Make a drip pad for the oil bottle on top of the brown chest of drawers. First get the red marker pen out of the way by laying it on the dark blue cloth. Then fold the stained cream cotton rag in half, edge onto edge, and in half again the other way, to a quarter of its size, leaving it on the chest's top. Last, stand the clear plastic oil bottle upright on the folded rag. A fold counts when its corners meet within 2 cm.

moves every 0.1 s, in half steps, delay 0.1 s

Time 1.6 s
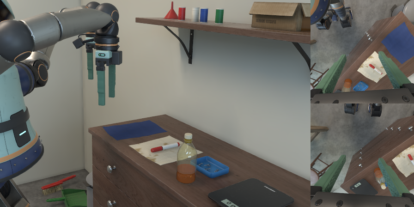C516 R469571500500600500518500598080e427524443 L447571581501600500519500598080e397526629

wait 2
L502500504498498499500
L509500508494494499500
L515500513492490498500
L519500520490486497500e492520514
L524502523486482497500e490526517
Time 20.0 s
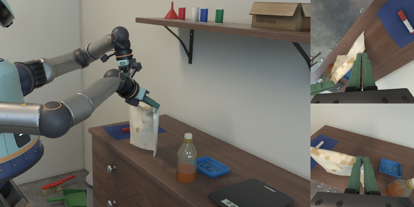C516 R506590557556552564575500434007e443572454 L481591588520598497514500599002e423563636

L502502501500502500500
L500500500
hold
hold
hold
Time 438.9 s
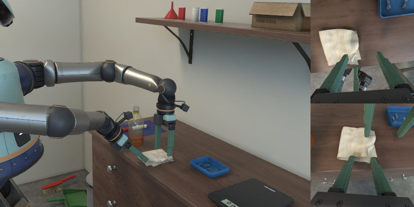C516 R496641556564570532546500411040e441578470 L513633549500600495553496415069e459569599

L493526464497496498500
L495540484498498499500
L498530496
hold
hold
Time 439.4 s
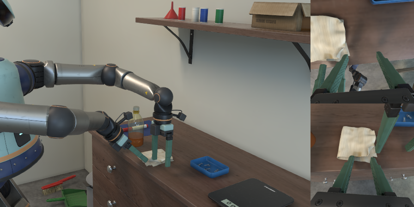C516 R496641556564570533546500411040e441578470 L512639541501600493555494417069e460572596

hold
hold
R504500505 L499502502
R508502507 L497504501
R508506507 L497508501
R507508504 L497510501
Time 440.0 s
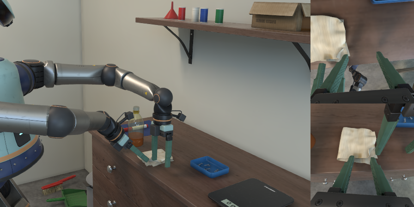C516 R497642557564570532546500411040e441579471 L511640541501600493555493417069e460572596

R505508503 L497512501
R501510503 L500512500
R500510500 L500512500
R500508500 L500510500
R500506500 L500510500
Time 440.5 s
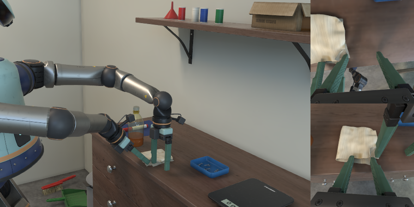C516 R497644557564570532546500411040e440580472 L511643541501600493555493417069e460573596

R500506500 L500510500
L500508500
R500506500 L500506500
L500506500
hold
hold
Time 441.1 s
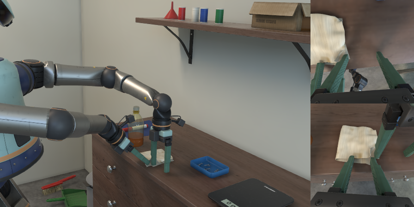C516 R497644557564570533546500411040e440581472 L511644541501600493555494417069e460574596

R500502500
R500498500
R500496500 L500502500
R500494500 L500496500
R499496502 L501494498
R498498503
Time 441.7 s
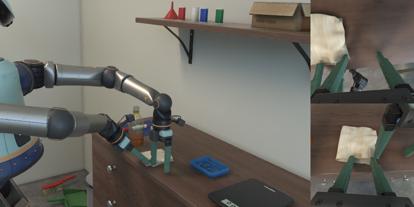C516 R497643557564570533546500411040e440580472 L511644541501600493555494417069e460574596

R497500505 L502498497
R497502505 L504498498
R498504503 L504500498
R500506500 L501502498
R500506500 L498504499
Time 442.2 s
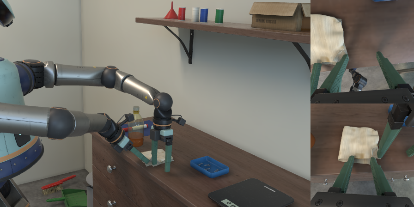C516 R497644558564570532546500411040e440581473 L512643540501600493555493417069e460574595

R500506500 L500506500
R500506500 L500506500
L500506500
hold
L500506500
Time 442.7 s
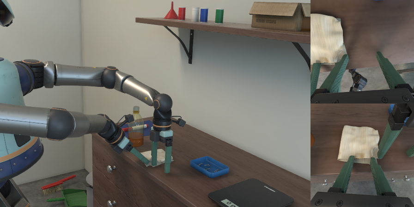C516 R497644558564570533546500411040e440581473 L511644540501600493555494417069e460575595

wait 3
L498504499
L497504498
L497504498
L497504498
L495504497
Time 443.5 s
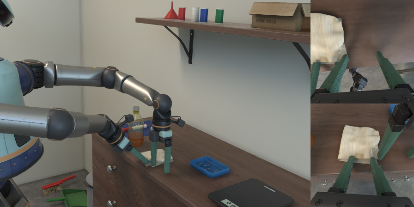C516 R497644558564570533546500411040e440581473 L511644540501600493555494417069e460575595

L495504497
L495504497
hold
L497504498
hold
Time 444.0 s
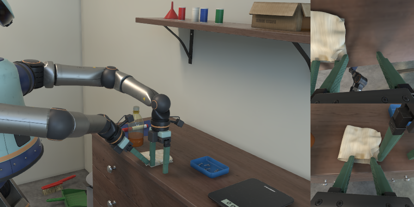C516 R497644558564570533546500411040e440581473 L510644539501600493555494417069e460574595

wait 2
L498504499
L497504498
L497504498
L495504497
L495504497
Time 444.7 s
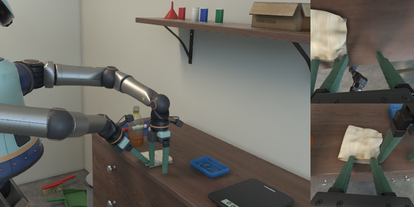C516 R497644558564570533546500411040e440581473 L509644539501600493555494417069e460574595

L495504497
hold
L497504498
hold
hold
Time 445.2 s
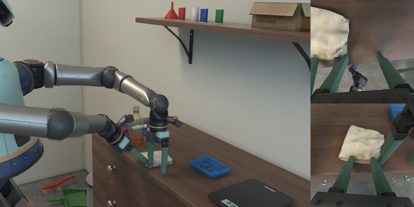C516 R497644558564570533546500411040e440581473 L508644538501600493555494417069e460574596

hold
L500498500
L500492500
L500482500
L500474500
L500472500
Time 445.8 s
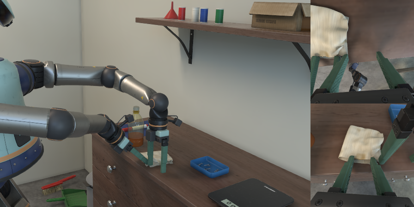C516 R497644558564570533546500411040e440581473 L508642538501600493555493417069e460574596

L500474500
L500486500
hold
L502500501
hold
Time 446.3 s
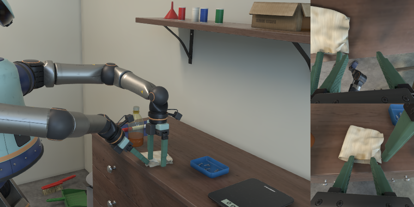C516 R497644558564570533546500411040e440581473 L508637538501600493555493417069e460571597

hold
R500502500
R500496500
R500488500
R501480498
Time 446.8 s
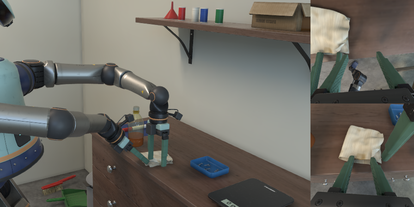C516 R497643558564570533546500411040e440581473 L508637538501600493555493417069e460571596

R501478498
R500480500
R499488502
hold
R500500500
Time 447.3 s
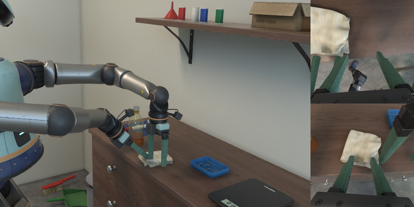C516 R497639558564570533546500411040e440578472 L508637538501600493555493417069e460571596

hold
R500500500500502500480 L499500502500502500460
L498494503503508502460
R501502498500504500500 L498484508506516501460
R500502496500506500500 L497478514509522500460
R498502495500506500500e500502500 L492480526509524500460e498478508
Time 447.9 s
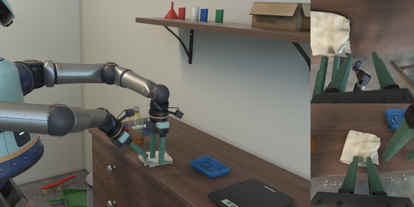C516 R497639558565570530543500410020e440578473 L507634540500600497546497411038e460570596

R498502495500508500500e499496502 L483486550506516501462
R501502494500508500500 L477494574
R500502496500508500500 L472504583500500500500
R501504494500508500500 L473512577
R501504494500508500500 L477514561
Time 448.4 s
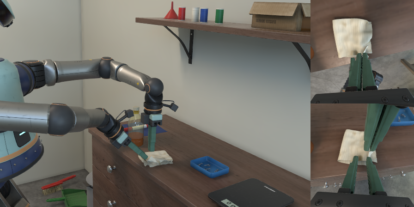C516 R497640556566570526537500407020e440578474 L502633556500600500540500408000e454567607

R499504497500506500500 L484514544
L492510523
R501500498
L500500500
L500500500
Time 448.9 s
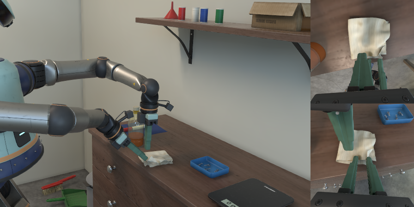C516 R497640556567570524534500406020e440579474 L499636564500600500540500408000e449568615

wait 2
R502506501 L500514500
R503512502 L500528500
R501514503 L500532500
R500514500 L500528500
R500512500 L500522500
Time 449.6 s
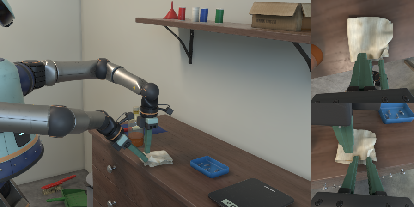C516 R497642556567570524534500406020e439580475 L499641564499600500540500408000e449571615

R500510500 L500520500
R500508500 L502514501
R500506500 L500508500
R500506500 L500506500
L500506500
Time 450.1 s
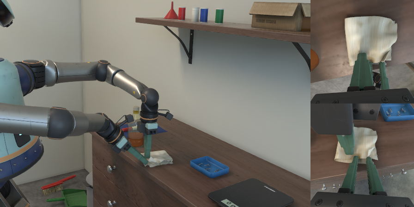C516 R497644556568570524534500406020e439581475 L499645564500600500540500408000e449572615

hold
hold
L498506503500504500500
L496506507500506500500
L493506508500508500500
L493506508500508500500
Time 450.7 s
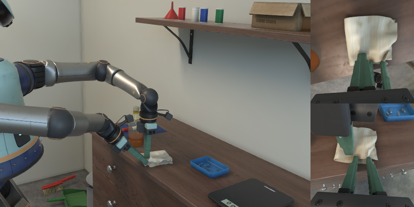C516 R497644556568570524534500406020e439581476 L499645565500600500537500407000e449572615

L492506509502508501500
L492506509502508501500
hold
L497506505
hold
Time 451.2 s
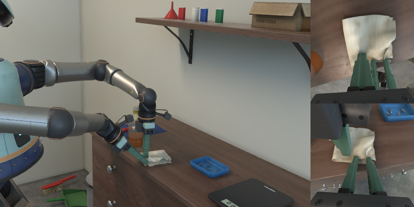C516 R497644556568570524534500406020e439581476 L497645566501600500532500405000e448572617

hold
L497506505501504503500
L493506508501508503500
L492506509500510500500
L492506509500508500500
hold
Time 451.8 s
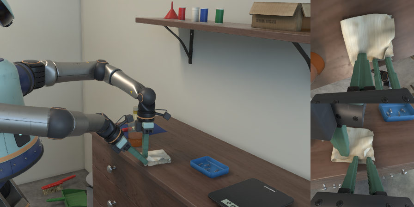C516 R497644556568570524534500406020e439581476 L497645567501600499526499403000e447572618

L495506504501502503500
hold
L498506503
hold
L499502502
L499498502
L499490502
